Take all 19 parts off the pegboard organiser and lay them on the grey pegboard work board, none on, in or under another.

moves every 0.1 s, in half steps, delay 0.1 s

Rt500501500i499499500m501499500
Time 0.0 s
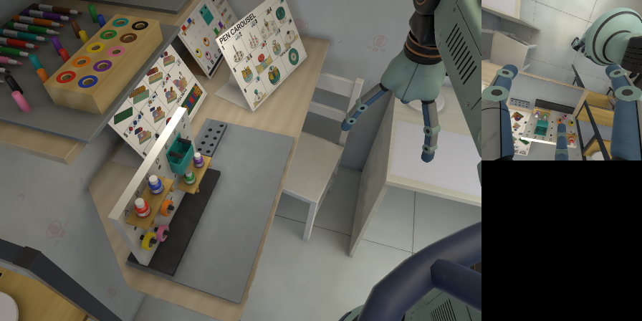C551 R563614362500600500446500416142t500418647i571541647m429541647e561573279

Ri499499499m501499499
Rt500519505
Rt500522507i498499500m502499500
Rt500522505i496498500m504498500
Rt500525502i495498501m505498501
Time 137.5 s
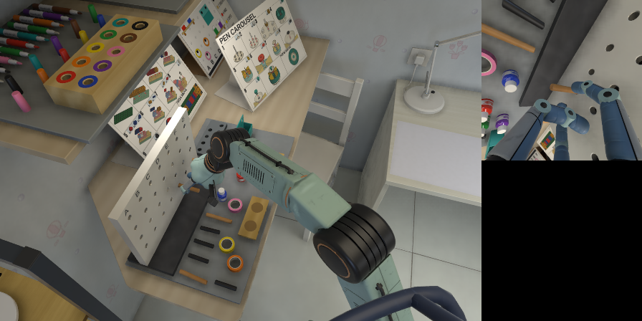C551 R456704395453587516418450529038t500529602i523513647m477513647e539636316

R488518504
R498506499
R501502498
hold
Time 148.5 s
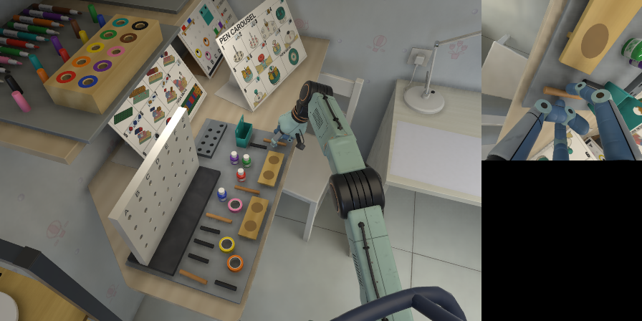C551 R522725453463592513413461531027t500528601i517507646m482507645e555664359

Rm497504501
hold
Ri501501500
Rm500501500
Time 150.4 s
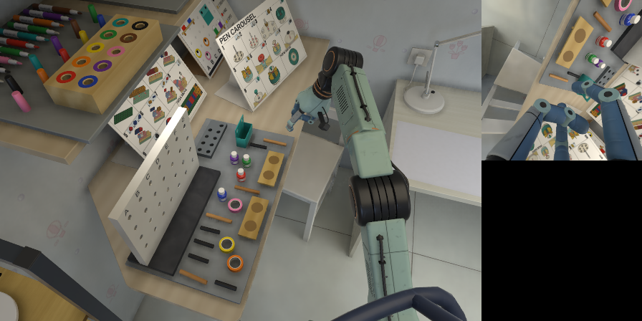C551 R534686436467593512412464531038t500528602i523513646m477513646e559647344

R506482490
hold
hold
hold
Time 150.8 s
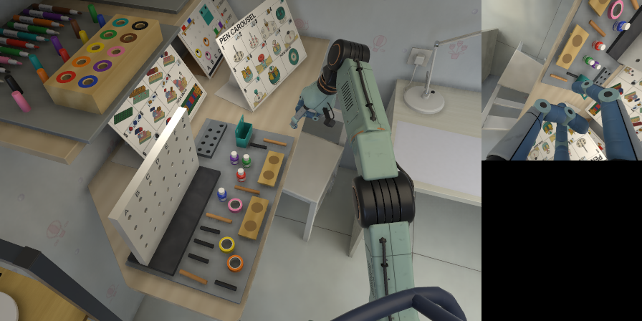C551 R536682434467594512412465531038t500528602i523513646m477513646e560645343

Rt500473533i502502500m497502500
Rt500438544i512508500m487508500
Rt500429537i522513500m477513500
Rt500438516i530517500m470517500
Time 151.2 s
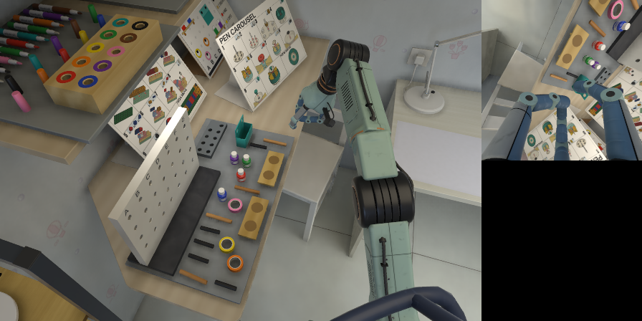C551 R536682434467594512412465531035t500491639i529517647m471517647e560646343

Rt500450504i534519500m467519500
Rt500463501i528516499m472516499
Ri518510499
Rt500490499i508505499m492505499
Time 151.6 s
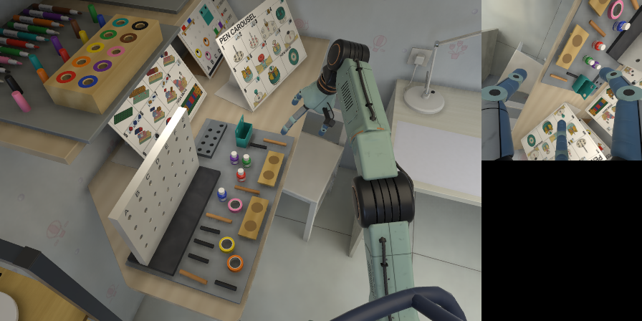C551 R536682434467594512412465531134t500427648i566538647m434538647e560646343

Rt500494499
Rm499501500
hold
hold
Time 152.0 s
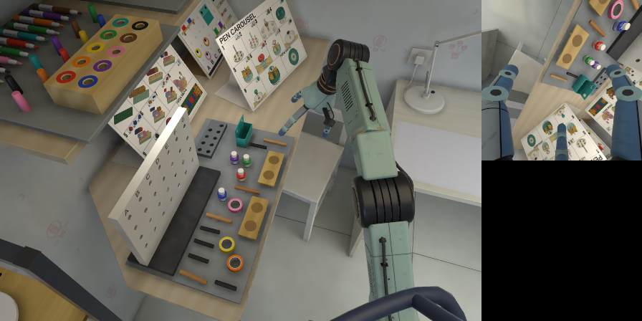C551 R536682434467594512412465531142t500418647i571541647m429541646e560646343

hold
hold
hold
hold
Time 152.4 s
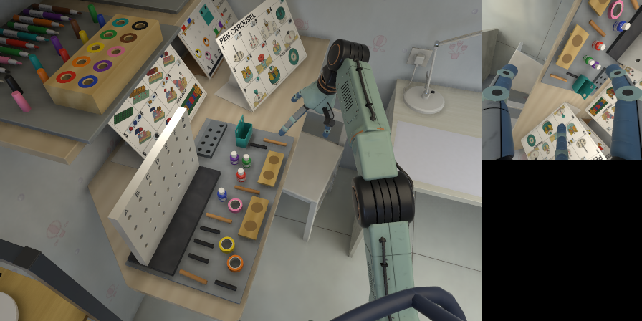C551 R536682434467594512412465531142t500418647i571541647m429541646e560646343

hold
hold
hold
hold
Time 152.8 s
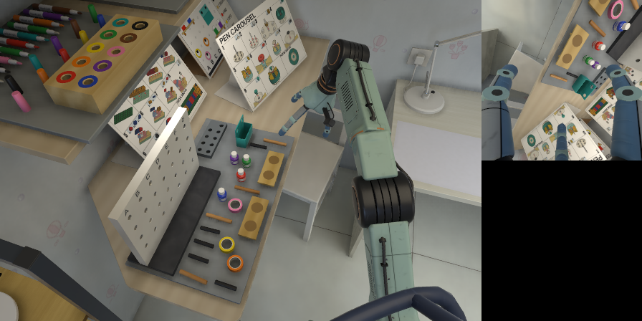C551 R536682434467594512412465531142t500418647i571541647m429541646e560646343

done
